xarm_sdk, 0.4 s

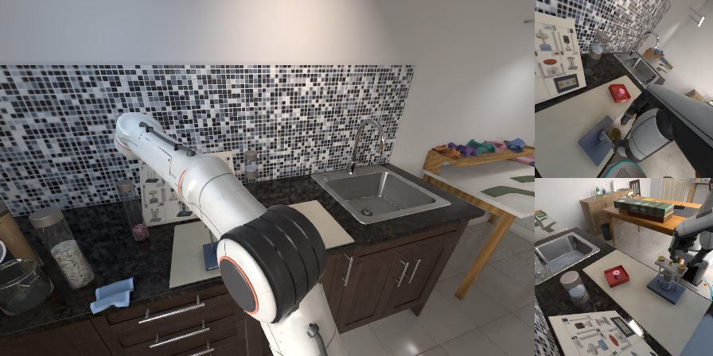R 632 190 220, 1 0 -100, 41 -91 0, 22, tips 21 37 177, 22 97 179, 9 62 104, -14 57 93, -31 56 84. Camera 31 137 618, 86 -20 -46, -23 -97 0
arm.set_servo_cartesian([631.7, 190.3, 219.6, 179.9, -0.5, 24.0])
arm.set_gripper_position(134)
arm.move_thumb(20.9, 36.8, 176.6)
arm.move_index(21.5, 96.8, 178.6)
arm.move_middle(9.2, 62.4, 103.9)
arm.move_ring(-14.1, 57.4, 93.4)
arm.move_little(-30.7, 55.9, 83.9)

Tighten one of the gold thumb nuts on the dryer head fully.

arm.set_servo_cartesian([631.5, 189.9, 221.5, 179.9, -0.4, 24.0])
arm.set_gripper_position(130)
arm.move_thumb(21.1, 36.9, 176.6)
arm.move_index(21.4, 96.2, 178.5)
arm.move_middle(9.1, 62.6, 104.3)
arm.move_ring(-14.1, 57.6, 93.4)
arm.move_little(-30.5, 56.0, 84.1)
